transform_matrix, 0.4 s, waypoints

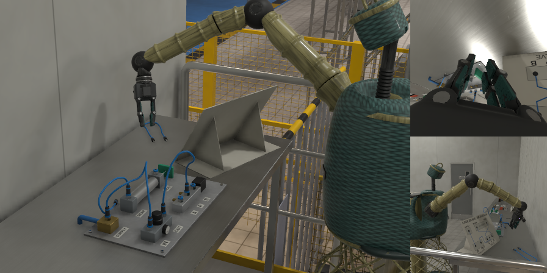R 824 -400 155, -12 42 -90, -96 -29 -1, 26. Base. Camera 526 1764 1036, 3 -92 -40, -100 -5 3
matrix: 0.266 -0.956 -0.122 0.824 -0.859 -0.293 0.420 -0.400 -0.438 -0.007 -0.899 0.155; gripper: 0.026
base: 0.000 0.000 0.000

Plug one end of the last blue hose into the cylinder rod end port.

matrix: 0.017 -1.000 -0.009 0.830 -0.750 -0.019 0.661 -0.488 -0.661 -0.005 -0.750 0.142; gripper: 0.037
